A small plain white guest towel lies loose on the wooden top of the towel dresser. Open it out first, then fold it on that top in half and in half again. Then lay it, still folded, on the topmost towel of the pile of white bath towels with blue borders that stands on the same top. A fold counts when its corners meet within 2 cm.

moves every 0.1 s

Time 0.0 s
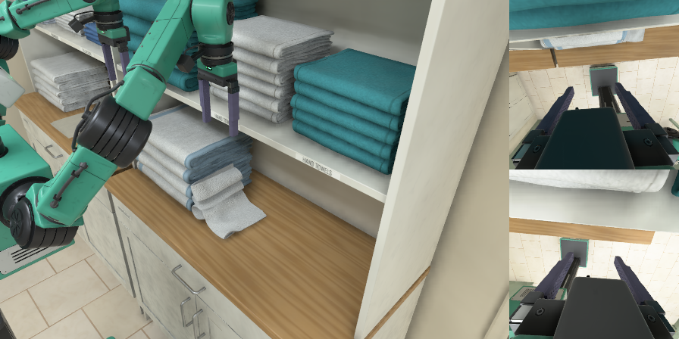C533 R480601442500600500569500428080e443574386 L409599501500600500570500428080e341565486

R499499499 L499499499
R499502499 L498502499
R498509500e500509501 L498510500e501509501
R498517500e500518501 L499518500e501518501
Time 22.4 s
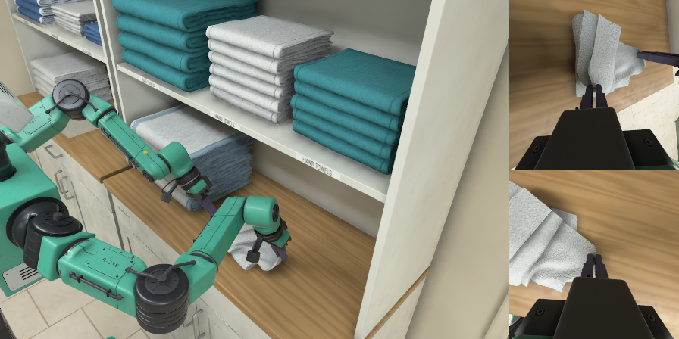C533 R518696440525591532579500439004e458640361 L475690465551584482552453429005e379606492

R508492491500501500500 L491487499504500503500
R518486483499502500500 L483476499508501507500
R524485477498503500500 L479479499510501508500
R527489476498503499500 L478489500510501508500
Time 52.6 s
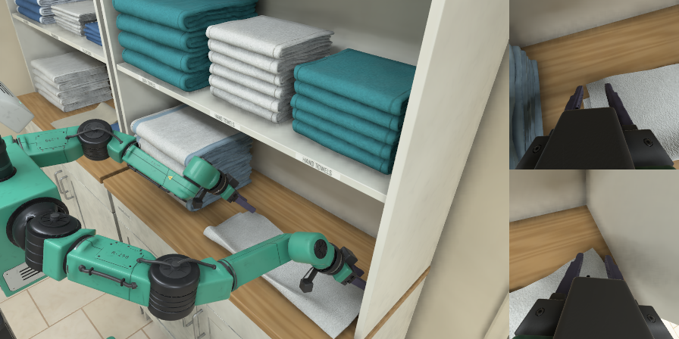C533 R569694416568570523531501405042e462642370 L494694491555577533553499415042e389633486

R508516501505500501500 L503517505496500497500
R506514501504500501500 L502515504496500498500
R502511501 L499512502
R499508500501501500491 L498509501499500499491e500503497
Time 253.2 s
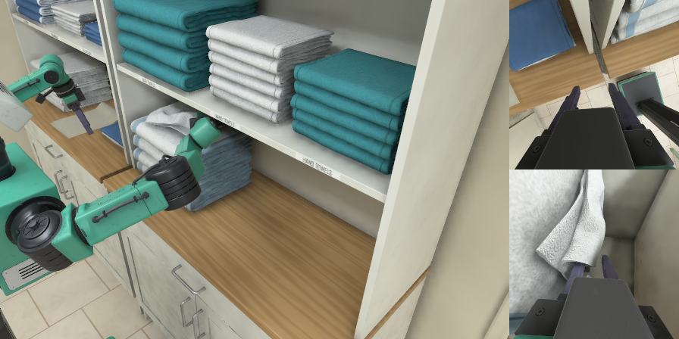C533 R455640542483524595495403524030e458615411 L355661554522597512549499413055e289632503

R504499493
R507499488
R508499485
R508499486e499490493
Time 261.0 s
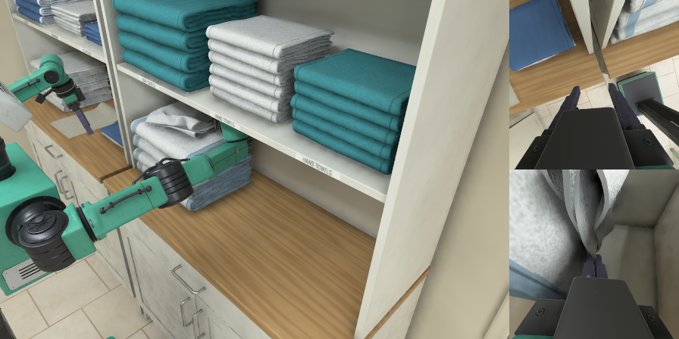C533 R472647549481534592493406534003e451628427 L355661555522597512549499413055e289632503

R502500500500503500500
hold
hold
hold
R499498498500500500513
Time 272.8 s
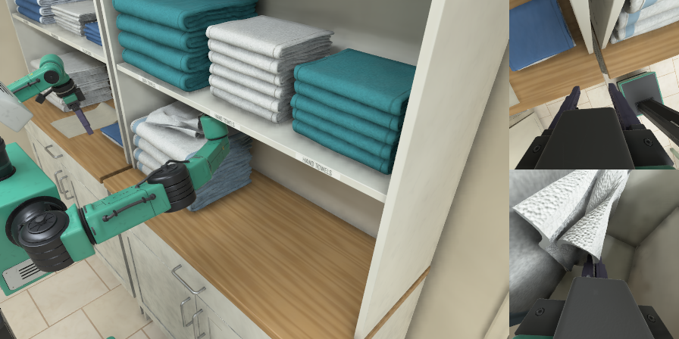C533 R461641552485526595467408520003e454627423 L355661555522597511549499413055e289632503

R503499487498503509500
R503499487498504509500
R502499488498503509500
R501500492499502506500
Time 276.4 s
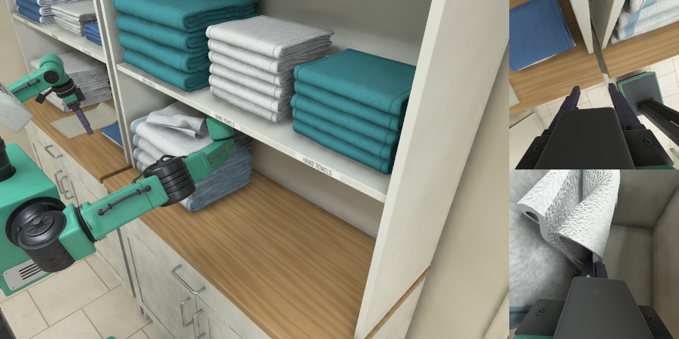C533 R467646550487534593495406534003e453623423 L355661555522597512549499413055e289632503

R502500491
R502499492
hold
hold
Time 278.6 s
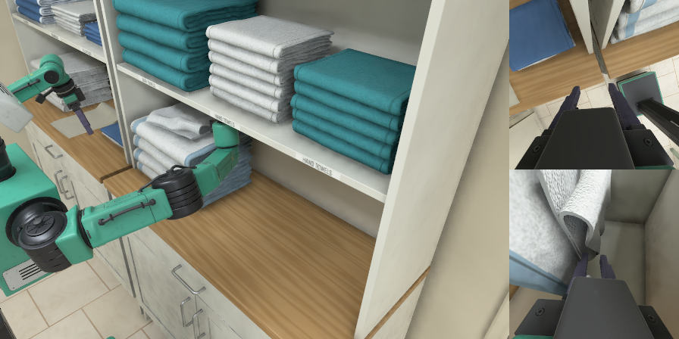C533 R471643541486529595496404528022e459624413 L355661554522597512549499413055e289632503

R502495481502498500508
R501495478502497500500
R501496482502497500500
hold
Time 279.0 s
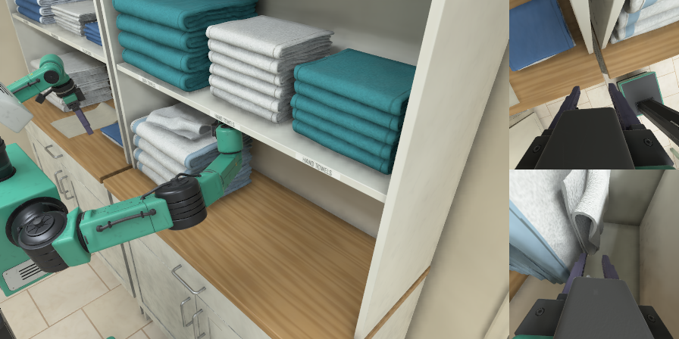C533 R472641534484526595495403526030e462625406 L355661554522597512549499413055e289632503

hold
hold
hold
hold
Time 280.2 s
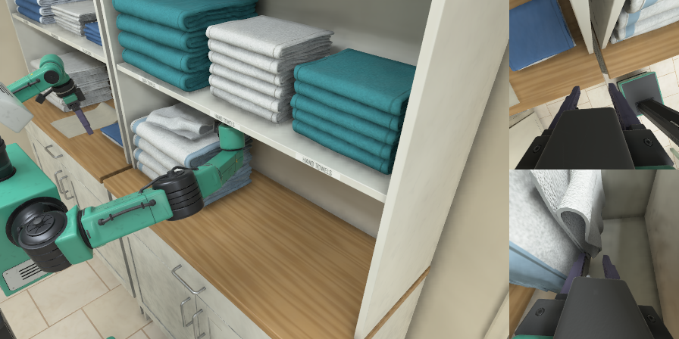C533 R473644540483529594514406531033e458625414 L355661554522597512549499413055e289632503

R499500503
hold
R500499498500501500500
hold
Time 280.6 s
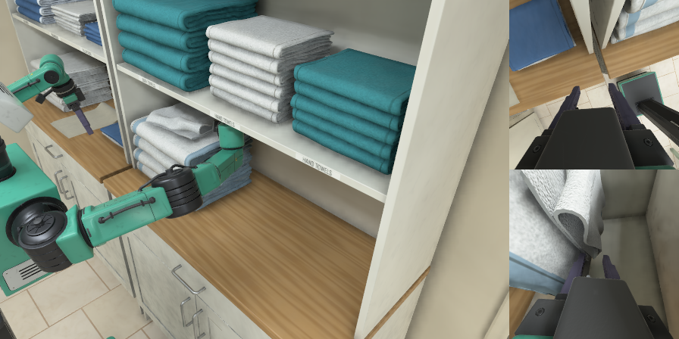C533 R472645542483529594515406532033e458625415 L355661555522597512549499413055e289632503

hold
R500499500501498494500
R501499501503497488500
R501498501503496485500
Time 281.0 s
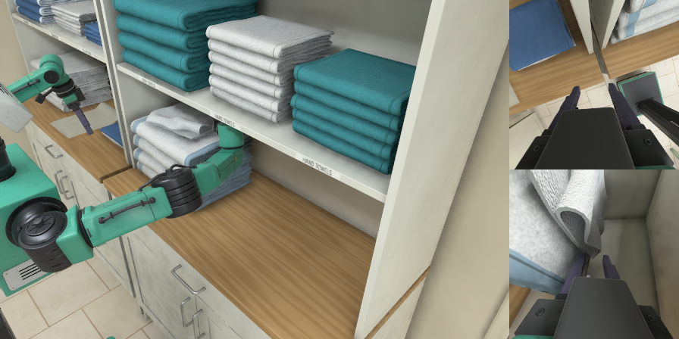C533 R472644542484529594506405530033e458625416 L355661555522597512549499413055e289632503

R501498501503497485500
R499498502502498491500
R498499504501499497500
R499498506
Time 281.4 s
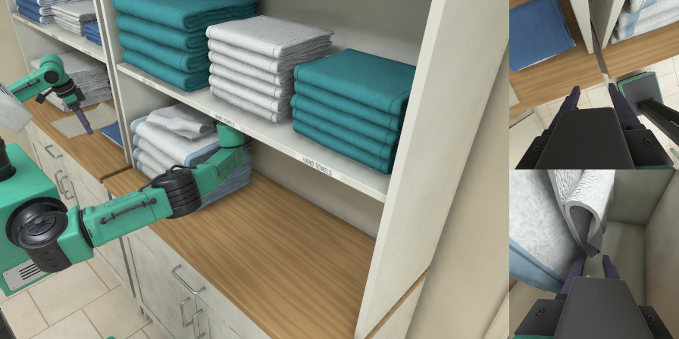C533 R472644544485529595492404528033e457626417 L355661554522597512549499413055e289632503

R500499507
R502498507500502500500
R503498507
R503498507500502500500
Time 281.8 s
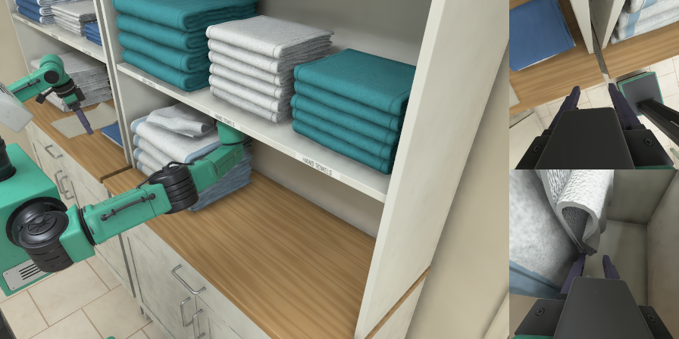C533 R473644548486529595492404528033e454627422 L355661555522597512549499413055e289632503

R503499506500503500500
hold
hold
R500498498
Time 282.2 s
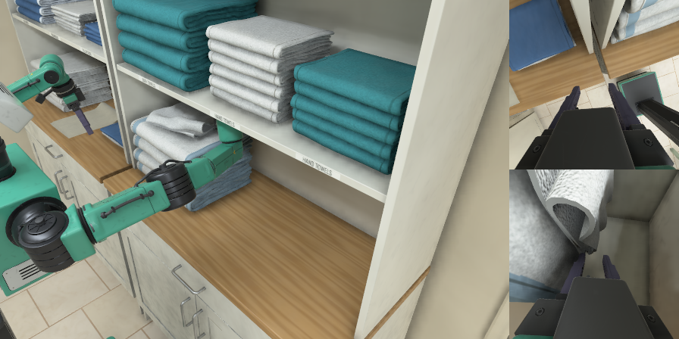C533 R474644550488529595493404528033e453627424 L355661555522597512549499413055e289632503

hold
hold
R503500495
R506500492
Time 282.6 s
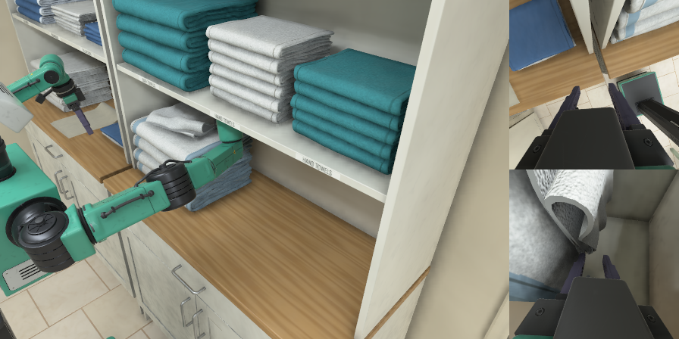C533 R474644549488529595493404528033e453627424 L355661555522597512549499413055e289632503

R507500490501500501500
R505499488500500503500
R504499486500500504500
R502498486499500505500
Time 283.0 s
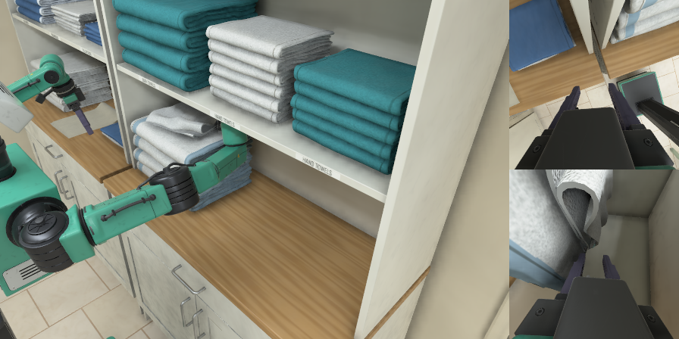C533 R477644545488528595496404528033e456627420 L355661555522597511549499413055e289632503

R498499486499500508500
R494499487499501511500
R492499488499502514500
R491499489499501514500
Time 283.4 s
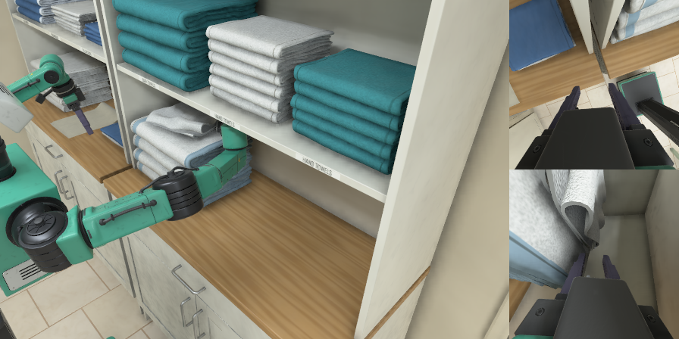C533 R475644540485528595512405530033e459626414 L355661555522597511549499413055e289632503

R494500492499500509500
R497500496
hold
hold
hold
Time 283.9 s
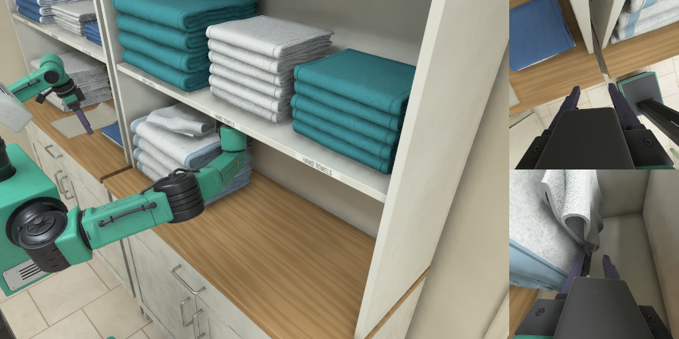C533 R474644539483528595519407531033e459625412 L355661555522597512549499413055e289632503

R495497491501496497500
R491495484503491494500e504498491
R489494482504488494500
R488495482504488494500
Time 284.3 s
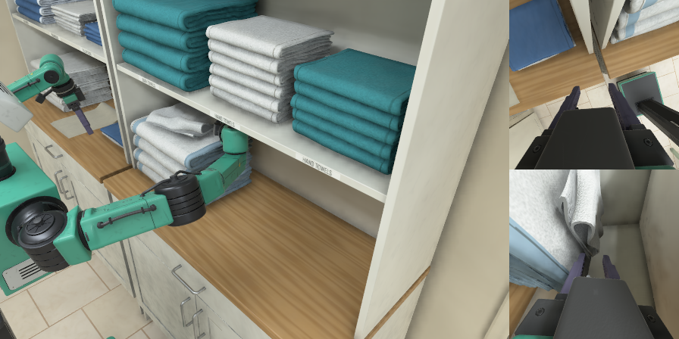C533 R471642534474526593510405529033e461625409 L355661554522597512549499413055e289632503

R487497483503488494500
R486496484503488495500
R486496485504488495500
R485497485504487495500
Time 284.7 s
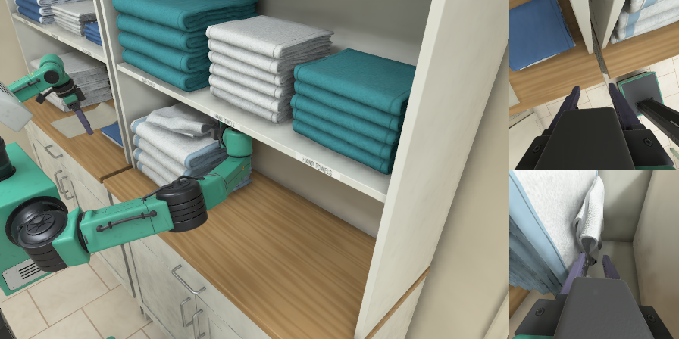C533 R465641528461524589497403525033e462626405 L355661555522597512549499413055e289632503

R485497485504487496500
R486497487503488496500
R490498491502492497500
hold
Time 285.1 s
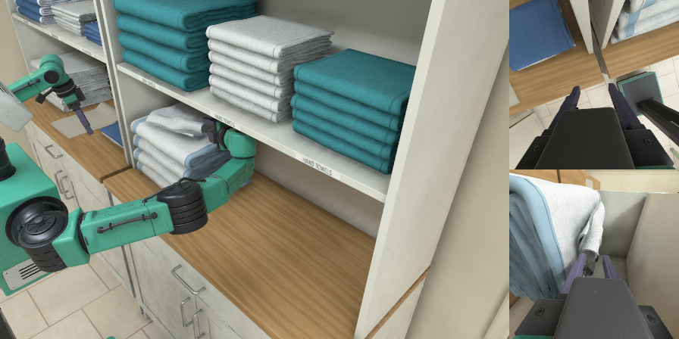C533 R460640523449523583488403519033e462627405 L355661554522597512549499413055e289632503

hold
hold
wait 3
R499499499
hold
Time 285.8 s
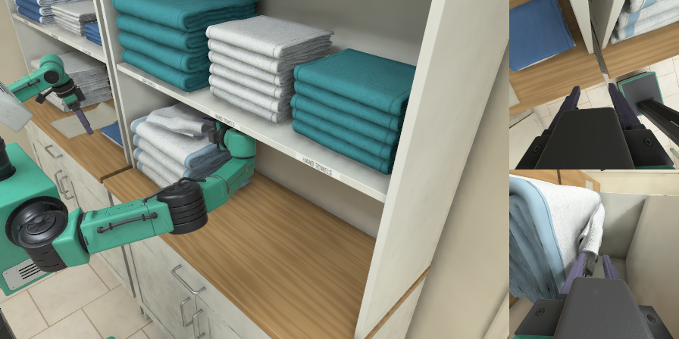C533 R460640523448523582488403519033e462627405 L355661554522597512549499413055e289632503

hold
hold
R500500504500497500495
R498499508500494500500
R495499510500494500500
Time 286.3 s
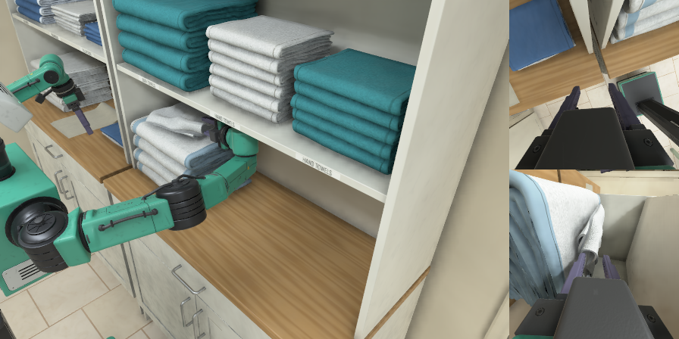C533 R459641525445523580487403519028e460627411 L355661554522597512549499413055e289632503

R493499510500496500500
R491499509501498500500
R490499507501498500500
R491499507
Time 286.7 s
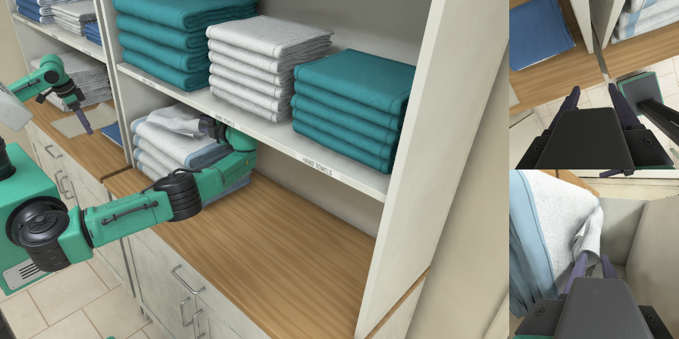C533 R456641529441523577486403518028e457629418 L355661555522597512549499413055e289632503

R491499507500499500486
R495500504499499499500
R500501501499500499481
R501501498499500499500
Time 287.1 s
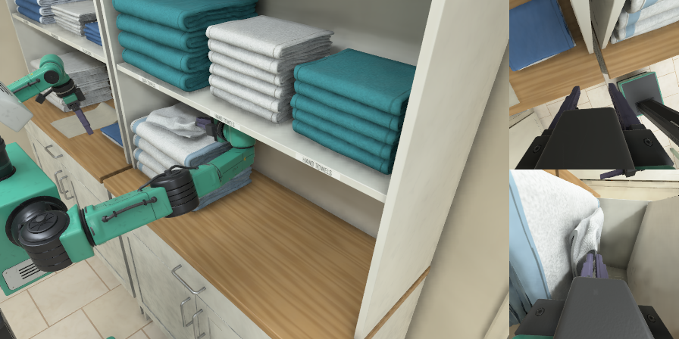C533 R454641532440524576485403519005e455629421 L355661555522597512549499413055e289632503

R501501497499500499495
R501501497499500499500
R500501497
hold
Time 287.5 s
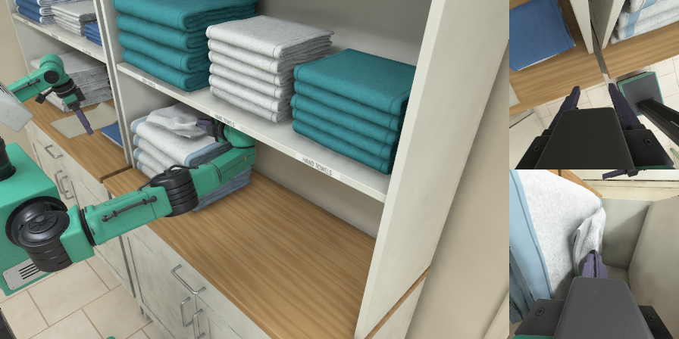C533 R455642532440526576484403520002e455629421 L355661555522597512549499413055e289632503

R499500497
hold
R498499497
R496499495
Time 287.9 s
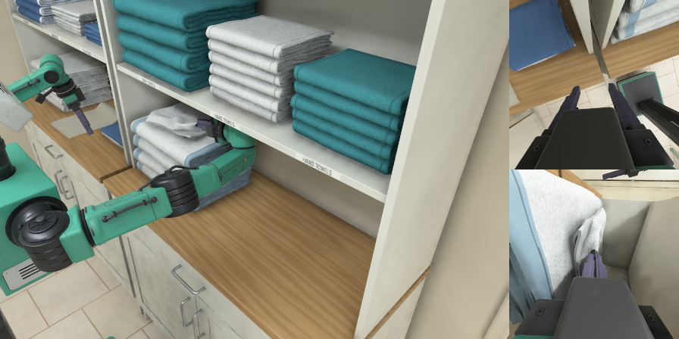C533 R454642531440526576484403520002e455629420 L355661555522597512549499413055e289632503

R493499493499499499500
R492499491
R491499491
R491499491500499500500
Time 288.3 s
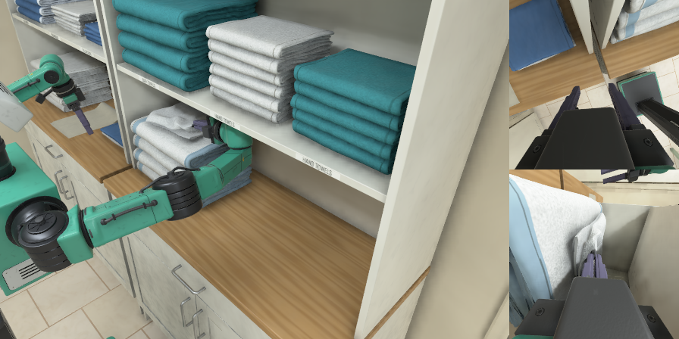C533 R451642529440527575483404521002e458627416 L355661555522597511549499413055e289632503

R491499492
R492499492499499500500
R491499491499498500500
R491500491e502494494
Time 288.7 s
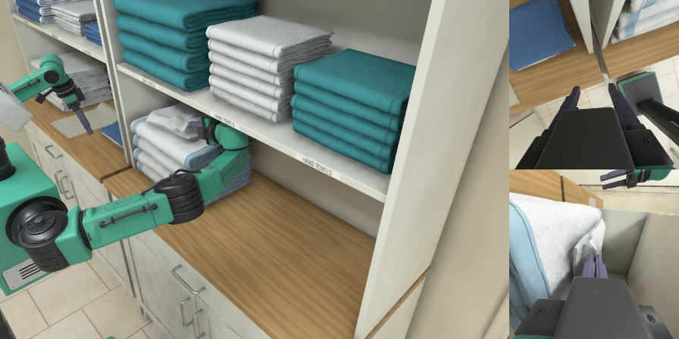C533 R448642526439527574483404521002e460626412 L355661555522597511549499413055e289632503

R492500492e502495494
R495499494500499499500
hold
hold
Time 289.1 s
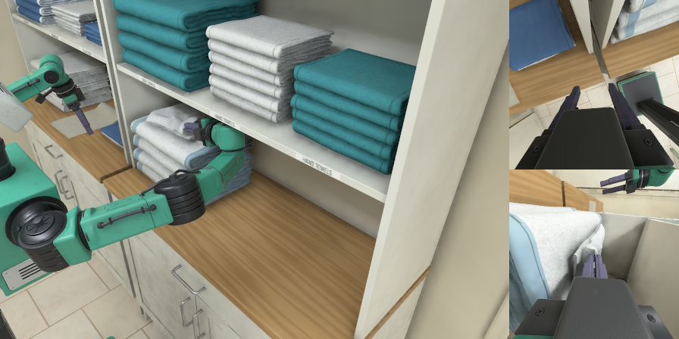C533 R446642524438527574482404521002e460624410 L355661554522597512549499413055e289632503

hold
hold
R502503496
R504505495500500500511
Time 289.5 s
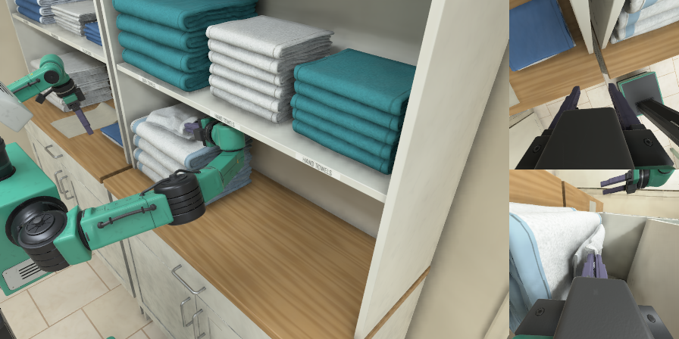C533 R446642524438527573482404521002e460625410 L355661555522597512549499413055e289632503

R503502496
R501497498499500500524
R499493500
R498492499
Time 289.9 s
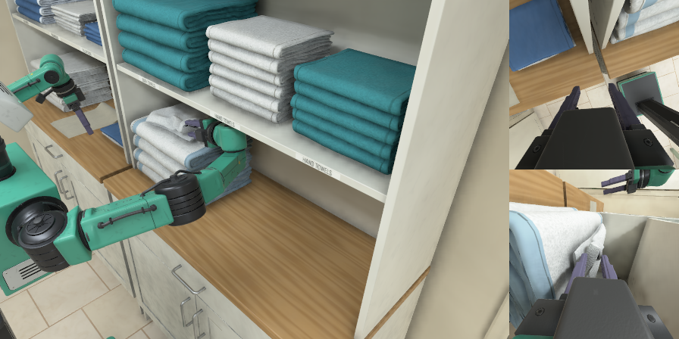C533 R447642524438528573482404521026e460625410 L355661555522597512549499413055e289632503

R501494495
R506496491501500500503
R509497488
R510497488
